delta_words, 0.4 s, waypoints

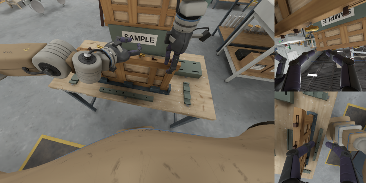R 126 282 275, 0 100 1, -1 1 -100, 30, tips 0 -24 146, 0 23 147. L -15 245 372, 50 24 83, -82 -17 54, 30, tips 0 24 146, 0 -23 147. Base. Camera 611, 0 88 48, 100 0 0

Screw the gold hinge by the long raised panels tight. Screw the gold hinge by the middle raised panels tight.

R right 0 tipaway 0 open 1t500500500i500501500 L left 1 down 1 open 1t500500500i500500500 B562561436
